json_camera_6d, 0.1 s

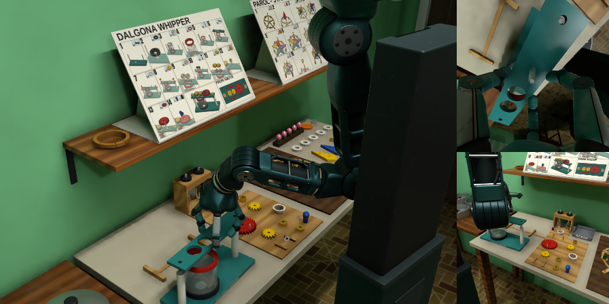R -25 212 1225, -3 89 46, 82 28 -50, 62, tips 0 -50 152, 29 17 151, -29 17 151. Base. Camera 1698, 0 -89 -45
{"arm": {"position": [-0.025, 0.212, 1.225], "rotation": [0.569, -0.364, 0.737, 0.822, 0.281, -0.495], "gripper": 0.062, "thumb": [0.000, -0.050, 0.152], "index": [0.029, 0.017, 0.151], "middle": [-0.029, 0.017, 0.151]}, "base": [0.000, 0.000, 0.000]}

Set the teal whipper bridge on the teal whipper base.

{"arm": {"position": [-0.025, 0.215, 1.226], "rotation": [0.569, -0.364, 0.738, 0.822, 0.283, -0.494], "gripper": 0.046, "thumb": [0.000, -0.025, 0.146], "index": [0.021, 0.000, 0.147], "middle": [-0.027, 0.002, 0.148]}, "base": [0.000, 0.000, 0.000]}
